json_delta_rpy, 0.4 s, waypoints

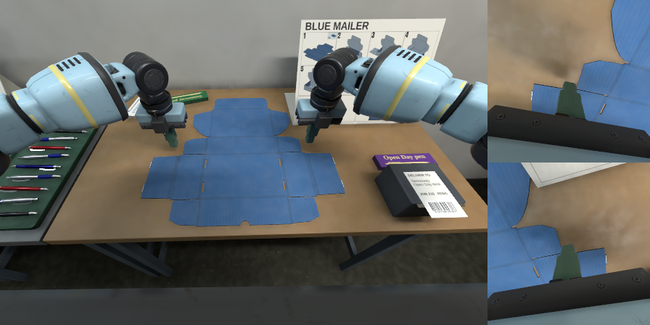R 603 -202 893, 0 0 -100, 1 -100 0, 0. L 592 199 890, -1 -1 -100, 2 -100 1, 0. Base. Head -1 52. Camera 181 -1 1320, 61 -1 -79, -1 -100 0

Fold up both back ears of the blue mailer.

{"right": {"position": {"x": 0.6, "y": -2.3, "z": -20.8}, "rotation": {"roll": 0.0, "pitch": 0.1, "yaw": -0.1}}, "left": {"position": {"x": 4.7, "y": 0.1, "z": -21.3}, "rotation": {"roll": 0.0, "pitch": 0.0, "yaw": -0.1}}}
